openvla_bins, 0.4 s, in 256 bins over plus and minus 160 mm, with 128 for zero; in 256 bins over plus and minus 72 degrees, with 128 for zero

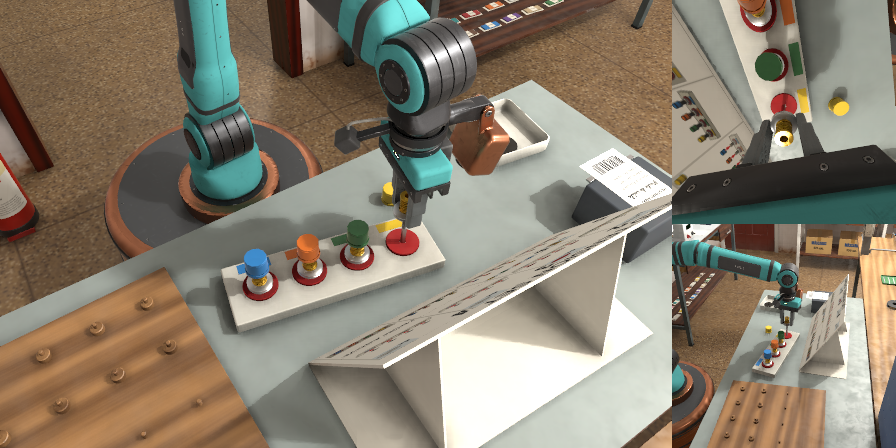R 97 -22 757, 1 65 76, -34 -72 61, 34. Camera 664, -1 -65 -76

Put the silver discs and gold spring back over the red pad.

128 130 129 128 128 128 0
